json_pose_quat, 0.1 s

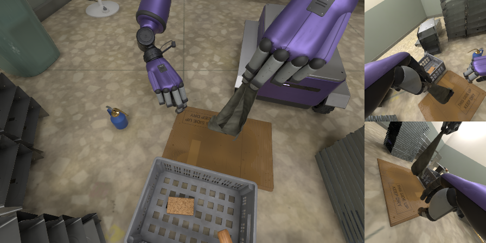R 561 -552 127, 23 22 -95, 67 67 32, 33, tips 27 52 218, 41 111 219, 11 112 219, -17 70 116, -37 68 104. L 650 -280 458, -5 -13 -99, -94 34 0, 0, tips 27 -69 218, 41 -88 220, 11 -87 219, -18 -75 98, -39 -73 89. Camera 1058 -383 803, -51 -15 -85, -27 96 0
{"right": {"position": [0.561, -0.552, 0.127], "rotation": [0.063, 0.376, 0.913, 0.147], "gripper": 0.033, "thumb": [0.027, 0.052, 0.218], "index": [0.041, 0.111, 0.219], "middle": [0.011, 0.112, 0.219], "ring": [-0.017, 0.070, 0.116], "little": [-0.037, 0.068, 0.104]}, "left": {"position": [0.650, -0.280, 0.458], "rotation": [0.056, 0.572, -0.817, 0.040], "gripper": 0.000, "thumb": [0.027, -0.069, 0.218], "index": [0.041, -0.088, 0.220], "middle": [0.011, -0.087, 0.219], "ring": [-0.018, -0.075, 0.098], "little": [-0.039, -0.073, 0.089]}}

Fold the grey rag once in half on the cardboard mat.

{"right": {"thumb": [0.027, 0.053, 0.218], "middle": [0.011, 0.112, 0.220], "ring": [-0.018, 0.071, 0.116]}, "left": {"thumb": [0.029, -0.096, 0.208], "index": [0.038, -0.075, 0.215], "middle": [0.009, -0.075, 0.213], "little": [-0.038, -0.073, 0.089]}}
